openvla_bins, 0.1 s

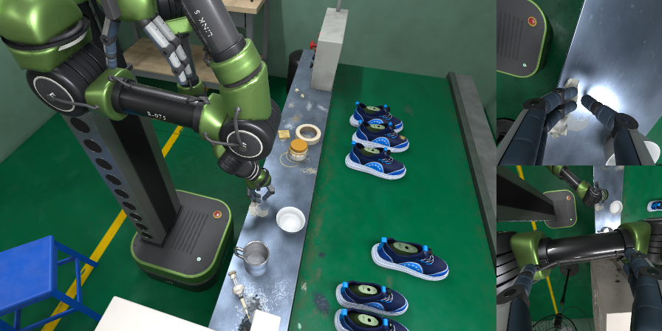R -182 -176 518, 1 64 77, 96 21 -19, 126, tips 0 -75 146, 12 74 147, -12 74 147. L 50 120 1090, 14 64 76, 99 -7 -12, 5, tips 0 11 145, 12 -11 147, -12 -10 147. Camera 1680, -1 -64 -77

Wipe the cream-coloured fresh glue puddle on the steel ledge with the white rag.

128 128 128 128 128 128 255 128 128 128 128 128 128 128 128 128 125 134 124 127 128 128 21 128 128 128 128 128 128 128 128 128
